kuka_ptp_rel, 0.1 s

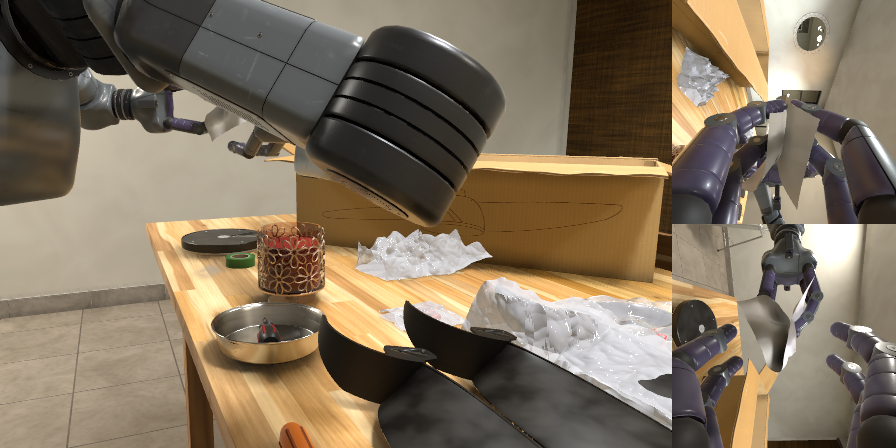R joints -46 65 22 140 -24 21 82, 500 -115 317, 55 84 0, 0 0 100, 109, tips 22 -64 176, 22 64 176, -22 64 176, -22 -64 176. L joints 79 72 -86 140 117 3 145, 556 -38 329, 41 -91 0, 0 0 100, 0, tips 22 12 175, 22 -7 174, -22 -10 174, -22 9 174. Torso joints 541. Camera -379 -660 296, 91 38 -18, 39 -92 0

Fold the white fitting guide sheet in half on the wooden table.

R: PTP_REL {A1 0.05, A2 -0.60, A3 -0.29, A4 0.39, A5 -1.10, A6 -1.10, A7 0.60}
R: GRIP(109.9)
L: PTP_REL {A1 4.70, A2 -0.44, A3 -4.13, A4 -0.01, A5 5.39, A6 1.60, A7 -4.12}
